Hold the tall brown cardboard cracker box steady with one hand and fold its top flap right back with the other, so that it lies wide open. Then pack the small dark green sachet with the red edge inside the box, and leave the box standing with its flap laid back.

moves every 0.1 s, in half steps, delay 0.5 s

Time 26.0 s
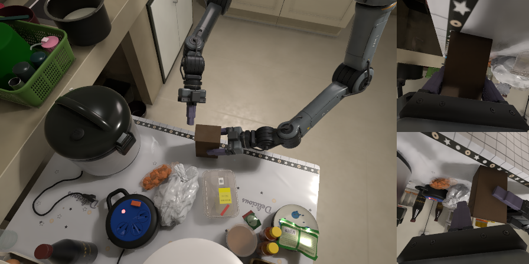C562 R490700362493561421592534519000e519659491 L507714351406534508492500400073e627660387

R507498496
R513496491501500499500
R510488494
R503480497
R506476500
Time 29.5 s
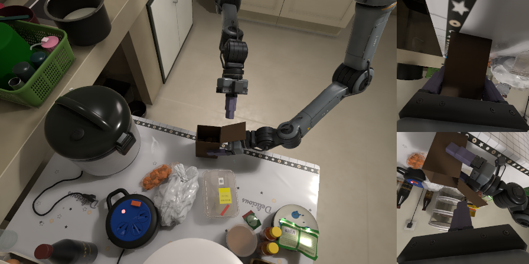C562 R524679357494561421592534519000e529661490 L507714351406534508492500400073e627660387

R503514516469486525500
R502516509469488525500
R503520506469488525500 L504498499
R503522503470488524500 L531488496
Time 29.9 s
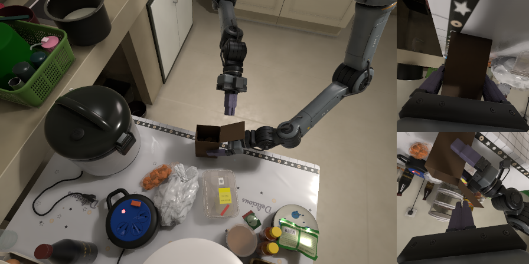C562 R525680363493544410584551518025e523662501 L507714352406535508492500400094e627660387

R501522501470488524500 L561478494
R507522502469486522500 L579474489501498499500
R506520500470488521500 L580470482503494497460
R502516496476490518500 L572468460509484492460
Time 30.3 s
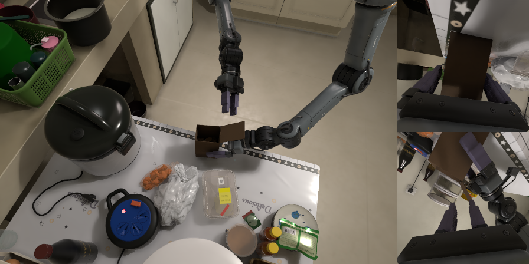C562 R525684365495523403572568513030e520662508 L507714351406534508492500400094e628660387

R502512490482492516500 L565466434515474487460
R504508480488494511500 L557466417519466483500e526490509
R503502470493498504500 L552468411521462479460e514494504
R503498468 L542472415523458477500
